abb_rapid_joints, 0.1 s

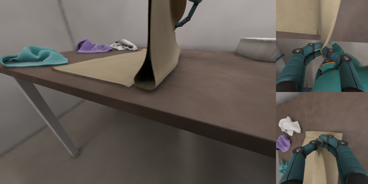R joints 89 94 -47 89 -88 70 -24, 630 -429 144, 50 9 -86, -59 -69 -41, 0, tips 0 -9 145, 12 3 146, -12 4 147. L joints 151 28 -73 96 -58 93 -31, 318 -113 232, 1 1 -100, -70 -71 -1, 0, tips 0 8 143, 12 -8 145, -12 -7 144. Torso joints 353. Base. Head -22 32. Camera 175 -34 96, 79 -32 -53, -38 -93 0
T_ROB_R: MoveAbsJ [89.3,93.8,-47.2,89.4,-88.0,69.5,-24.2], vmax, fine, tool0;
T_ROB_R: g_MoveTo 0.0;
T_ROB_R: Set_thumb [0.0,-8.7,145.0];
T_ROB_R: Set_index [11.5,3.0,146.2];
T_ROB_R: Set_middle [-11.5,4.5,146.5];
T_ROB_L: MoveAbsJ [151.1,28.3,-73.1,95.9,-57.6,92.7,-31.5], vmax, fine, tool0;
T_ROB_L: g_MoveTo 0.0;
T_ROB_L: Set_thumb [0.0,7.6,143.2];
T_ROB_L: Set_index [11.5,-7.7,144.6];
T_ROB_L: Set_middle [-11.5,-7.2,144.2];
Set_torso [353.1];
Set_base [0.0,0.0,0.0];
Set_head [-22.0,31.9];

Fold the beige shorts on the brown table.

T_ROB_R: MoveAbsJ [88.3,95.2,-47.0,90.1,-86.7,68.7,-25.2], vmax, fine, tool0;
T_ROB_R: Set_thumb [0.0,14.2,131.9];
T_ROB_R: Set_index [11.5,-13.9,137.3];
T_ROB_R: Set_middle [-11.5,-13.5,136.9];
T_ROB_L: MoveAbsJ [151.7,27.2,-72.9,95.7,-57.1,92.2,-30.1], vmax, fine, tool0;
T_ROB_L: Set_thumb [0.0,-8.9,133.9];
T_ROB_L: Set_index [11.5,4.7,139.1];
T_ROB_L: Set_middle [-11.5,4.5,138.9];
Set_base [7.7,7.6,-0.4];
Set_head [-21.9,31.9];
